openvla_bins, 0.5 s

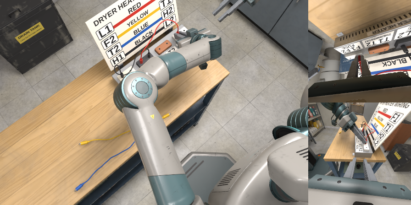R 274 -372 1091, -71 61 34, -54 -79 29, 28. L 104 -286 1081, -33 -39 86, -89 43 -15, 10. Base. Camera 1008, 0 -34 -94

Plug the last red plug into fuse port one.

128 128 128 128 128 128 55 128 128 126 129 128 128 53 128 128 128
